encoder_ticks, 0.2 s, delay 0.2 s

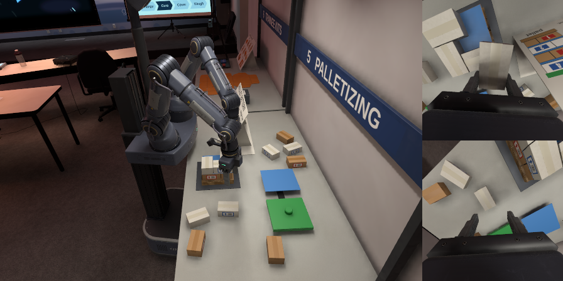R joints 11 24 -15 100 -16 50 4, 427 -394 191, 0 0 -100, 33 95 0, 66. L joints -48 55 -8 88 -11 51 37, 402 -113 167, 0 0 -100, 24 97 0, 54. Torso joints 582. Base. Camera 530 -1178 919, -18 80 -57, 98 17 -7
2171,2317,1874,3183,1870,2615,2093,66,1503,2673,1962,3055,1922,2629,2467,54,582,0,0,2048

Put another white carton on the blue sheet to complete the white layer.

2171,2317,1874,3183,1870,2614,2093,66,1392,2663,1918,3157,1986,2556,2704,44,582,0,0,2048
